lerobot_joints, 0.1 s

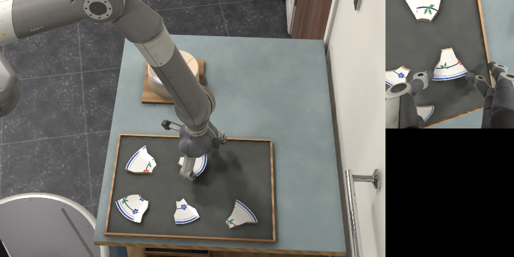R joints 35 61 -3 95 11 26 -88, 524 -322 854, 8 4 -100, 87 48 9, 74, tips 0 -49 176, 30 95 176, 0 48 178, -30 95 175. Torso joints 932. Base. Camera -72 -1169 2359, 34 50 -79, 83 -56 0
{"j1.pos": 34.9, "j2.pos": 60.8, "j3.pos": -2.6, "j4.pos": 95.1, "j5.pos": 10.7, "j6.pos": 26.4, "j7.pos": -87.7, "grip.pos": 49, "thumb_x.pos": 0.0, "thumb_y.pos": -49.3, "thumb_z.pos": 175.8, "index_x.pos": 30.3, "index_y.pos": 95.0, "index_z.pos": 175.6, "middle_x.pos": 0.0, "middle_y.pos": 48.3, "middle_z.pos": 178.4, "ring_x.pos": -30.3, "ring_y.pos": 95.1, "ring_z.pos": 175.5, "t1.pos": 931.9, "forward.pos": 0.0, "left.pos": 0.0, "turn_left.pos": 0.0}

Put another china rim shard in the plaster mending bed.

{"j1.pos": 34.9, "j2.pos": 60.6, "j3.pos": -2.7, "j4.pos": 95.0, "j5.pos": 10.5, "j6.pos": 26.8, "j7.pos": -87.7, "grip.pos": 39, "thumb_x.pos": 0.0, "thumb_y.pos": -40.1, "thumb_z.pos": 174.9, "index_x.pos": 30.3, "index_y.pos": 95.2, "index_z.pos": 175.5, "middle_x.pos": 0.0, "middle_y.pos": 31.7, "middle_z.pos": 176.0, "ring_x.pos": -30.3, "ring_y.pos": 95.3, "ring_z.pos": 175.4, "t1.pos": 931.9, "forward.pos": 0.1, "left.pos": 0.0, "turn_left.pos": 0.0}
